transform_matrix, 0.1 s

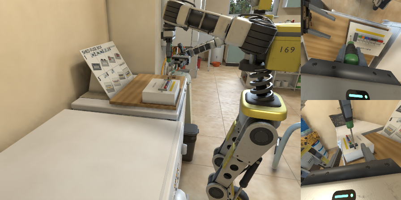R 425 -206 998, 6 99 -14, 100 -6 0, 60. L 439 -113 1081, 0 0 -100, -15 99 0, 29. Base. Camera 100 948 1277, 36 -85 -39, -92 -39 -1
right matrix: 0.009 0.998 0.059 0.425 0.136 -0.060 0.989 -0.206 0.991 -0.001 -0.137 0.998; gripper: 0.060
left matrix: -0.988 -0.153 -0.001 0.439 -0.153 0.988 0.001 -0.113 0.001 0.001 -1.000 1.081; gripper: 0.029
base: 0.000 0.000 0.000

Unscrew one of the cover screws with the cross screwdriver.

left matrix: -0.988 -0.153 -0.002 0.439 -0.153 0.988 0.001 -0.113 0.002 0.001 -1.000 1.080; gripper: 0.019
